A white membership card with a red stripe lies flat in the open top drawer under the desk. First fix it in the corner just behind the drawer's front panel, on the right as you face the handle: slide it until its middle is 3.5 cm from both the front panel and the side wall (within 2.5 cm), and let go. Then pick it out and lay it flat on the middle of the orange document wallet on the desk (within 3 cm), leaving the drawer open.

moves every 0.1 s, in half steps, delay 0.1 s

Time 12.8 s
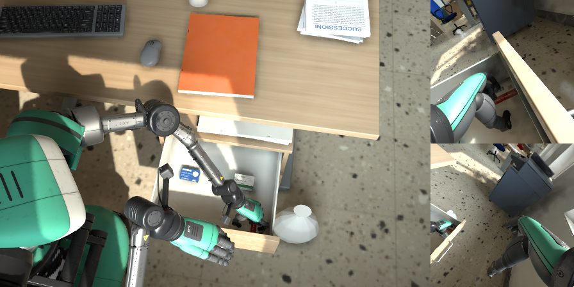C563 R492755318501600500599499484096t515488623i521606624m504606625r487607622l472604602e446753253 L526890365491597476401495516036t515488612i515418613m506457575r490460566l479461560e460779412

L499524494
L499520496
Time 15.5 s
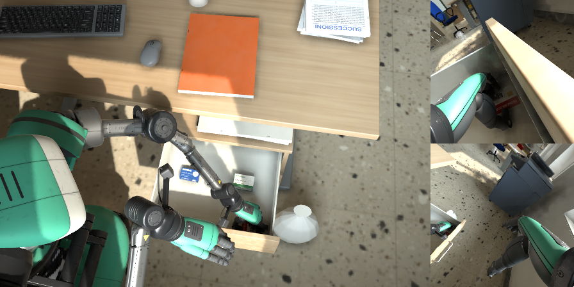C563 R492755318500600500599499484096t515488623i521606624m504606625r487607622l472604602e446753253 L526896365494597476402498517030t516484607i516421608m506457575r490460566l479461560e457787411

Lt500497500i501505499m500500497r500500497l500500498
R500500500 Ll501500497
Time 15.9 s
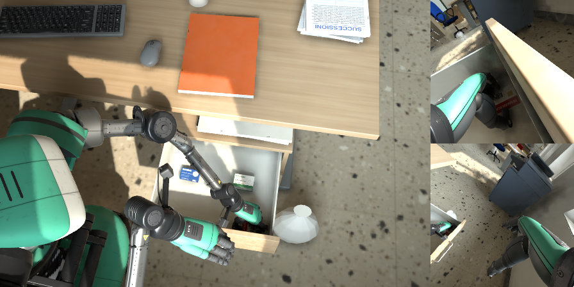C563 R492755318501600500599499484096t515488623i521606624m504606625r487607622l472604602e446752253 L526896365494597476401498517030t517484607i516421608m506457572r490460564l479461558e456787411

Lm500500497r500500497
L500496500m500500497r500500497l500500498
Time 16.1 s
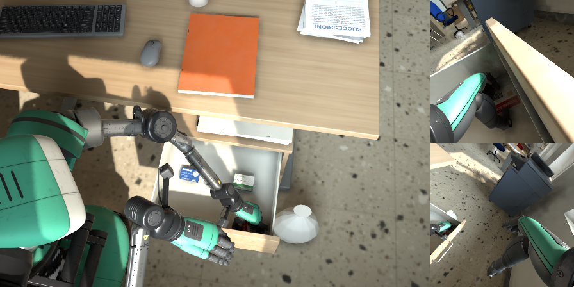C563 R492755318501600500599499484096t515488623i521606624m504606625r487607622l472604602e446752253 L525896365494597476401498517030t517484607i516421608m506457570r490460562l479460556e456787411

L500490500m500500497r500499497l500500498
L498482500
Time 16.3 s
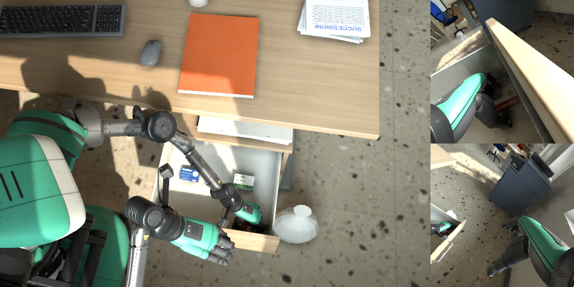C563 R492755318501600500599499484096t515488623i521606624m504606625r487607622l472604602e446753253 L525896365494597476401498517030t517484607i516421608m506457568r490460561l479460555e456787411

L496474503m500500497l500499498
L495460505
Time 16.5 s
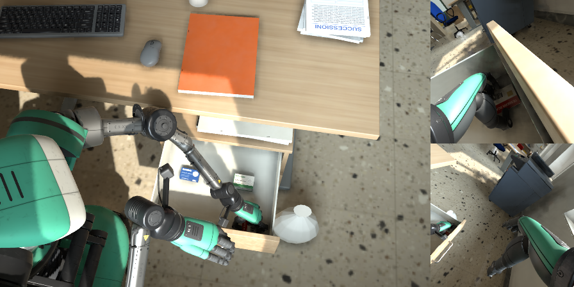C563 R492755318501600500599499484096t515488623i521606624m504606625r487607622l472604602e446753253 L525895365494597476401498517030t517484607i516421608m506457567r490459559l479460554e456786413

L493448507t499495499m500499498r499499499l500499499
L489436508500500498500
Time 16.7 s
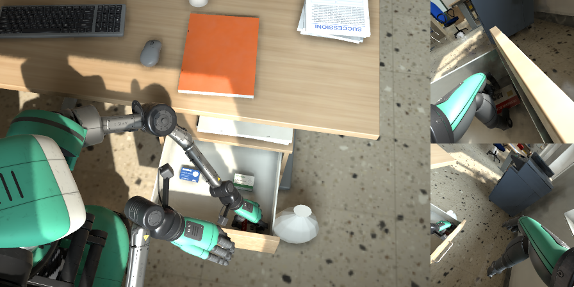C563 R492755318501600500599499484096t515488623i521606624m504606625r487607622l472604602e446752253 L525891365495597476401499517030t517484607i516421608m506457565r490459558l479459553e456783416

L485424509
L482410512499500496500e486434556
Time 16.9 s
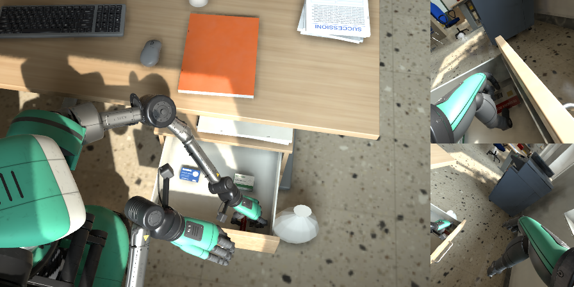C563 R492755318501600500599499484096t515488623i521606624m504606625r487607622l472604602e446753253 L524882367496597476401500517031t516484608i516421608m506456564r490458558l478459552e455775423

L479400516499498496500
L475394519499498496500
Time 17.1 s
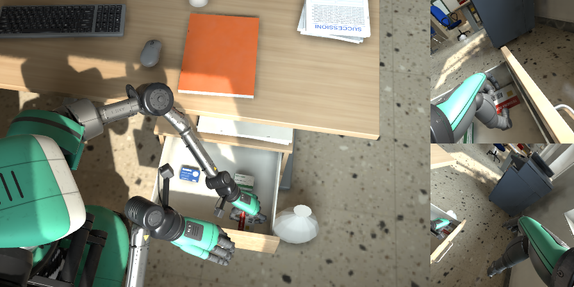C563 R492755318500600500599499484096t515488623i521606624m504606625r487607622l472604602e446752253 L522873368498597476401502516031t516484608i516421608m506456564r490458558l478459552e453768430

L472394522497500496500
L470396524499500494500
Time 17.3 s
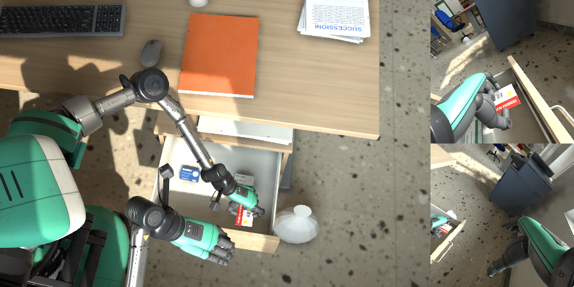C563 R492755318500600500599499484096t515488623i521606624m504606625r487607622l472604602e446752253 L520864369499597475401503515031t516484608i516421608m506456564r490458558l478459552e451765433

L469396528499500494500e435466563
L469396532499498494500e424476563
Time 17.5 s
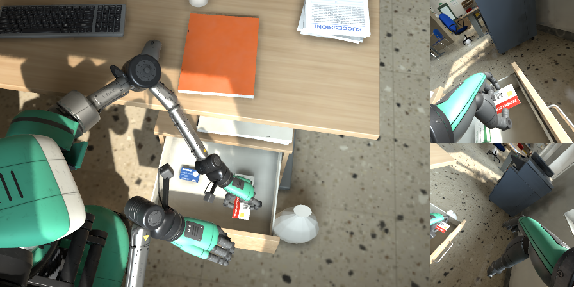C563 R492755318500600500599500484096t515488623i521606624m504606625r487607622l472604602e446753253 L517854372502597475401506515031t516484608i516421608m506456564r490458558l478459552e446759439

L469398539499498494500
L469400542499498496500
